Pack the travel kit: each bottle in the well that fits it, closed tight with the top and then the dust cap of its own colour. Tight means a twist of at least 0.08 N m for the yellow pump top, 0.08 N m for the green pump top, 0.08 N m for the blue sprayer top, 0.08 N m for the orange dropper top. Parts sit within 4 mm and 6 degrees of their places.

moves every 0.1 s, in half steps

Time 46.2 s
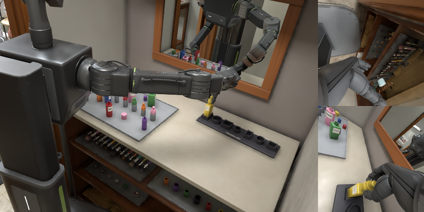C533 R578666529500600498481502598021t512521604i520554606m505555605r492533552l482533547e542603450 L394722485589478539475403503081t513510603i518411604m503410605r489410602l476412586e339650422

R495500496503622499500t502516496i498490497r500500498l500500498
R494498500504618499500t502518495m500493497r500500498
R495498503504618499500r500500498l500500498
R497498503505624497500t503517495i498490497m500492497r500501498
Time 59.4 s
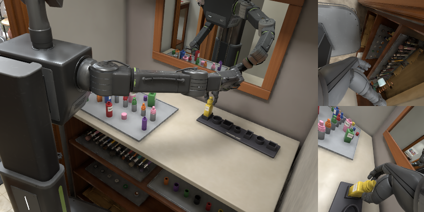C533 R577667529500600500451500587036t512515604i520563605m505564605r492534556l482533550e541606459 L394722485589478539475403502081t513510603i518411604m503410605r489410602l476412586e339650422

hold
Rt500505500i500496500m500495500
hold
Ri500496500m500495500
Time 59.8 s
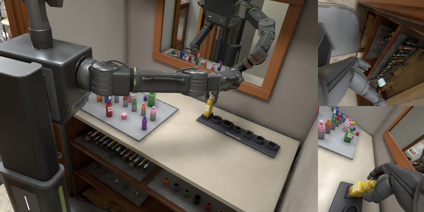C533 R578667529500600500451500587029t512518604i520560605m505560605r492534556l482533550e541606459 L394722485589478539475403503081t513510603i518411604m503410605r489410602l476412586e339650422

Rt500504500i500496500m500495500
Rt500504500i500496500m500495500
Rt500499500i500496500m499500500
R498500499500520500500i499496500m500501500
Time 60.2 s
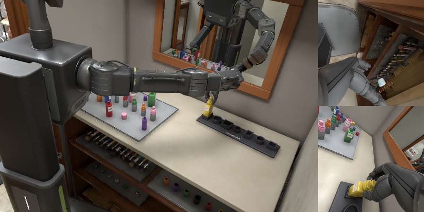C533 R578667529500600500451500587024t512520605i520556605m505557605r492534556l482533550e541606459 L394722485589478539475403503081t513510603i518411604m503410605r489410602l476412586e339650422

R498500499498558499500t500504499i499500500m500498499
R499500497498596499500t501512497i499498499m500494498r500500498l500500499
R497496497500618500500t502515497i499496499m500493498l500500498
R494496498503622499500t502515497i499494499m500493498r500500497
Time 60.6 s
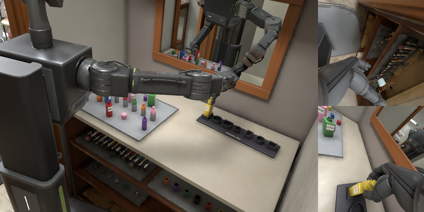C533 R578667528500600497491503600022t512522604i520556605m505556605r492534554l482533549e543603448 L394722485589478539475403502081t513510603i518411604m503410605r489410602l476412586e339650422

R493494502504618499500t502515496i499493498m500492497l501500498
R494496505504614499500i499492498m500491497r499500498l501500498
R496496505504618499500r499500498
R499496504503624497500r500500498l500500498
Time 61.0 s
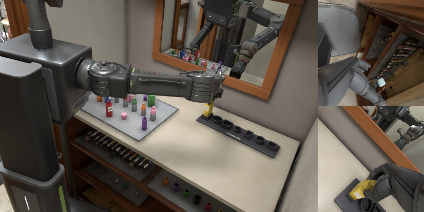C533 R577667528498600498554503584021t512523604i520556605m506556605r491534552l483533547e543600442 L394722485589478539475403502081t513510603i518411604m503410605r489410602l476412586e339650422

R499496504501632496500
R499496504502634494500r500500498l500500498
R499496504499636496500e489490595 Le500500500
R499496502499634496500
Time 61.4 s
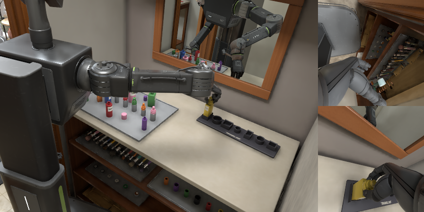C533 R577667529498600500596502527021t512522604i520556605m506556605r492534549l482533544e542600451 L394722485589478539475403502081t513510603i518411604m503410605r489410602l476412586e339650422

R498496499499602497500r500501498l500501499
R498496499499560497500
hold
R496496499498508499500
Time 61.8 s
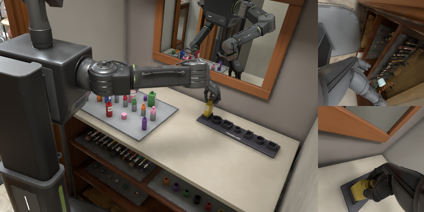C533 R578667529499600501598501483021t512522604i520556605m506556605r492535548l482534543e540599461 L394722485589478539475403503081t513510603i518411604m503410605r489410602l476412586e339650422

hold
hold
hold
R498498499501492498500t501509498i499496499m499495499l500501500
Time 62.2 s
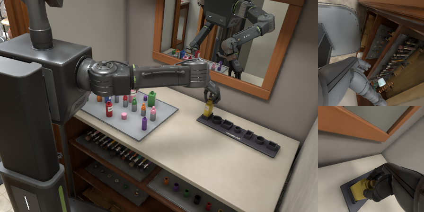C533 R577667529499600500598501481021t512522604i520556605m506556605r492535548l482534543e540599462 L394722485589478539475403503081t513510603i518411604m503410605r489410602l476412586e339650422

R498498499501478498500t500502500i500499500m500499500l500501500
R499498497500444500500t500499500i500501500m500501500l500499500e510496455
R499498497500412500500t500499500i500501500m501501500l500499500
R499498496500386500500t500498500i500502500m500502500
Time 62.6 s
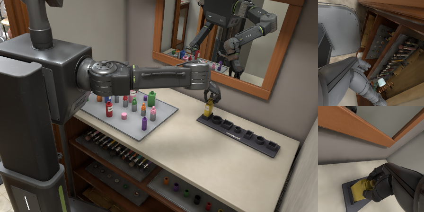C533 R578667529499600500600501506025t513520605i520557606m506558606r492535548l482534543e541599456 L394722485589478539475403503081t513510603i518411604m503410605r489410602l476412586e339650422

R497498497500374500500t500498500i500503500m500503500
R495496496502370501500t500494500i500506500m500506500r500500502l501500501
R497496497502370501500t500496500r500500503l501500503
R499496497502374501500m500503500r500499503
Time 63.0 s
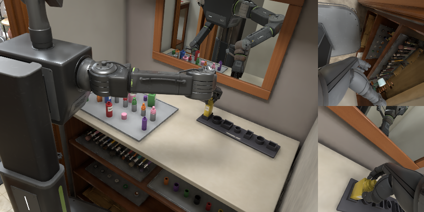C533 R577668529499600498578502563033t513517605i520562606m506562606r492535549l482534544e543600444 L394722485589478539475403502081t513510603i518411604m503410605r489410602l476412586e339650422

R500496500504380499500r500499505l500499504
R502496501504384499500
R501494503504384499500r500500503l500500503e499510535
R499496502504380501500
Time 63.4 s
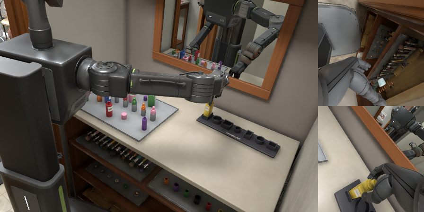C533 R577668528500600497514503599036t513515605i520564606m506564606r492534554l482533549e543602444 L394722485589478539475403502081t513510603i518411604m503410605r489410602l476412586e339650422

R499496504504374501500r500500501
R496496505505392504500
R494498505504430501500
hold
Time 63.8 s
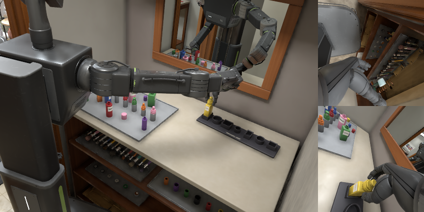C533 R578667529500600499455501589036t513515605i520564606m506564606r492534555l482533550e541606458 L394722485589478539475403503081t513510603i518411604m503410605r489410602l476412586e339650422

R496498499500490500500
hold
hold
hold
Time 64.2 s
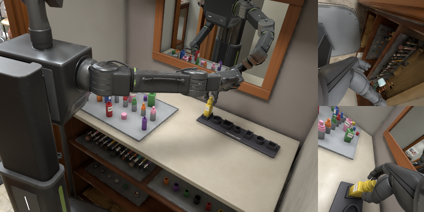C533 R577667529500600500451500587036t513515605i520564606m506564606r492534555l482533550e540606460 L394722485589478539475403502081t513510603i518411604m503410605r489410602l476412586e339650422

Rt500503500i500496500m500496500
Rt500505500i500494500m500494500
Rt500505500i500494500m500494500
Rt500505500i500494500m500494500
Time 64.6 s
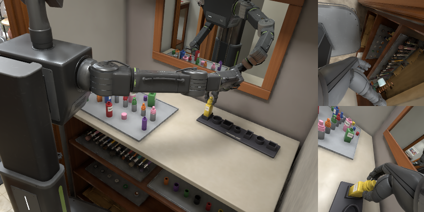C533 R577667529500600499451500587027t513519605i520558606m506559606r492534555l482533550e540606460 L394722485589478539475403503081t513510603i518411604m503410605r489410602l476412586e339650422

Rt500504500i500494500m500494500
Rt500499500i500494500m500499500
Rt500505499i499497499m500497499
Rt501515496i499495498m499494497r500500498l500500499
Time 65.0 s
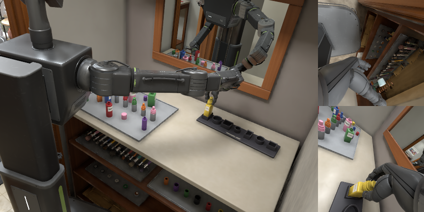C533 R577667529500600499451500587024t513519605i520554606m506556606r492534555l482533550e540606460 L394722485589478539475403503081t513510603i518411604m503410605r489410602l476412586e339650422

Rt502523493i498492497m499491496l500500498
Rt502522493i499490497m499490496r500500497l501500498
R496498499500508500500t502521493i498489496m500489496l501500498
R498498499500544500500r500500498l501500498
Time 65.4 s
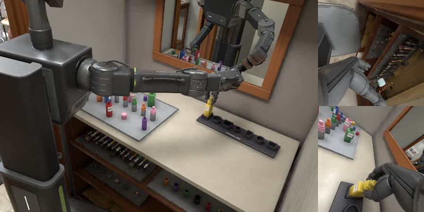C533 R577668529500600499452500587020t513522604i520555605m505555605r492534552l483533547e540606460 L394722485589478539475403503081t513510603i518411604m503410605r489410602l476412586e339650422

R499498497498586499500r500500498l500500498
R499498496499612497500t502521493r500500498l500500498
R497496495503620499500e509464413 Le502500501
R494496498504618499500i499489497r500500498l500500498
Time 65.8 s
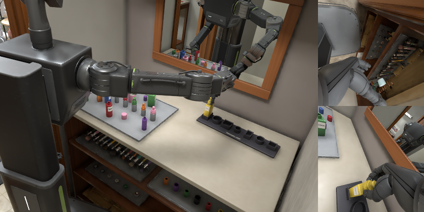C533 R578668528500600497502503600020t513522604i520554605m505555605r492533550l482533545e543602446 L394722485589478539475403502081t513510603i518411604m503410605r489410602l476412586e339650422

R494498500504614499500
R493498502504608499500
R495496503503590499500
R497496503503572497500r499501499l500501499
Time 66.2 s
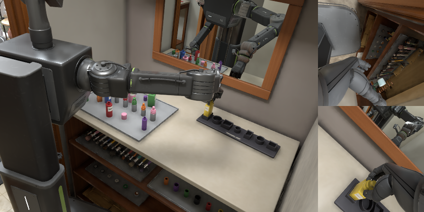C533 R577668528499600499553502584020t512522604i521554605m505555605r492533548l482533544e543599442 L394722485589478539475403502081t513510603i518411604m503410605r489410602l476412586e339650422

R501496503501558496500
R502496501501552498500
R500496500500548500500
R497496501500548500500r500501499l500501500
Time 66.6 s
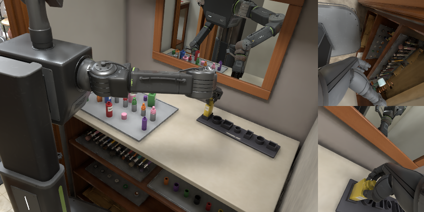C533 R578667529499600500581500559020t512522604i521554605m505555606r491534548l482534543e543599445 L394722485589478539475403502081t513510603i518411604m503410605r489410602l476412586e339650422

R498498499498548499500
R498500499498548499500
R498500499498548499500
R498498499500548500500
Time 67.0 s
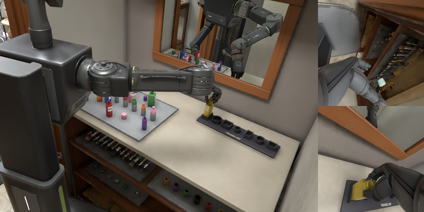C533 R578668529499600500594501535020t512522604i521554605m505555606r491535547l482535543e542599449 L394722485589478539475403503081t513510603i518411604m503410605r489410602l476412586e339650422

R498498499501548498500
R498498499501548498500
R496498499498548499500
R496496499498548499500t506521493r500501500e491496543
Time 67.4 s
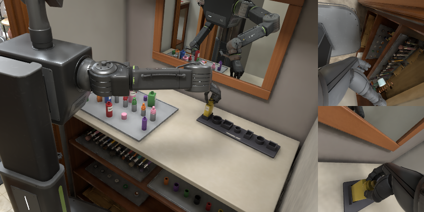C533 R578668529500600501600500509020t509522604i521553605m505556606r491535547l482535543e542599455 L394722485589478539475403502081t513510603i518411604m503410605r489410602l476412586e339650422

R496496499498548499500
R496496501500544500500
R496496501500532500500t508521493m499488495
hold
